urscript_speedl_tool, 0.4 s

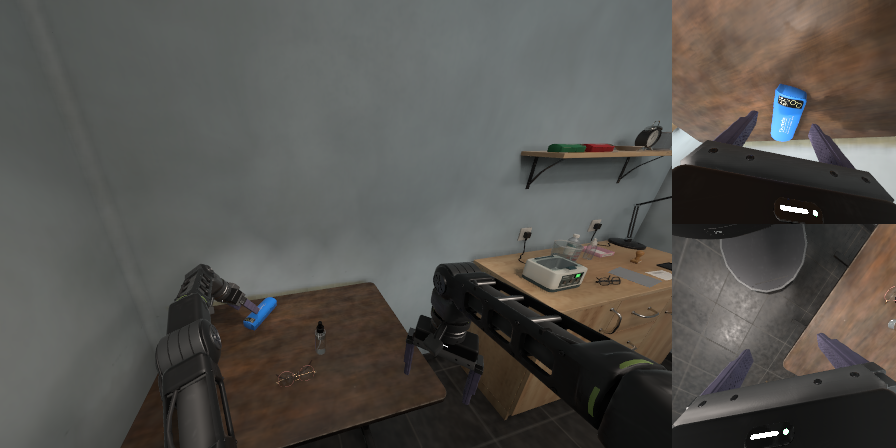R 222 503 343, 0 100 0, -86 0 51, 110. L -363 644 730, 30 86 42, -91 14 38, 88. Camera 740, 0 36 93, 100 0 0

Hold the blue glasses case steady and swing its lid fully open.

speedl(in_tool([0.000, 0.000, 0.000, 0.00, 0.00, 0.00]), a=5) # right
rq_move(0) # right
speedl(in_tool([-0.011, 0.020, 0.061, 0.03, -0.10, -0.04]), a=5) # left
rq_move(51) # left
